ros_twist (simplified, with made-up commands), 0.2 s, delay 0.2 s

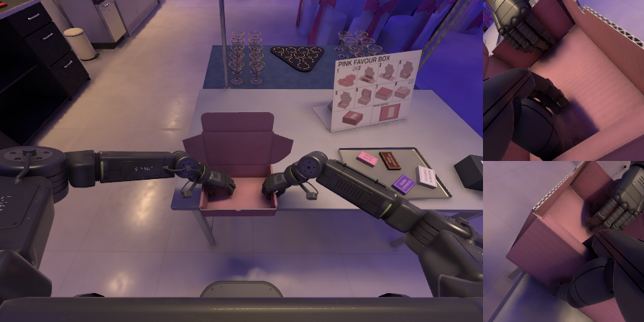R 429 -111 803, 0 -3 -100, 2 100 -3, 4, tips 13 34 104, 19 51 107, 3 51 107, -11 51 102, -23 54 91. L 445 71 795, 0 -1 -100, -9 100 -1, 44, tips 12 -11 105, 18 -67 105, 3 -68 106, -10 -68 102, -23 -69 92. Base. Head 0 53. Camera 125 -1 1414, 60 0 -80, 0 -100 0

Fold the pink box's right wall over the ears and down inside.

right_twist: {linear: {x: 0.000, y: 0.006, z: -0.018}, angular: {x: -0.09, y: 0.00, z: -0.04}}
right_gripper: {position: 0.000}
right_thumb: {thumb_x: 0.000, thumb_y: 0.000, thumb_z: 0.000}
right_index: {index_x: 0.000, index_y: 0.000, index_z: 0.000}
right_middle: {middle_x: 0.000, middle_y: 0.000, middle_z: 0.000}
right_ring: {ring_x: 0.000, ring_y: 0.000, ring_z: 0.000}
right_little: {little_x: 0.000, little_y: 0.000, little_z: 0.000}
left_twist: {linear: {x: 0.000, y: 0.000, z: 0.000}, angular: {x: 0.00, y: 0.00, z: 0.00}}
left_gripper: {position: 0.047}
left_thumb: {thumb_x: 0.000, thumb_y: 0.000, thumb_z: 0.000}
left_index: {index_x: 0.000, index_y: 0.000, index_z: 0.000}
left_middle: {middle_x: 0.000, middle_y: 0.000, middle_z: 0.000}
left_ring: {ring_x: 0.000, ring_y: 0.000, ring_z: 0.000}
left_little: {little_x: 0.000, little_y: 0.000, little_z: 0.000}
cmd_vel: {linear: {x: 0.000, y: 0.000}, angular: {z: 0.00}}
head: {pan: 0.00, tilt: 0.00}
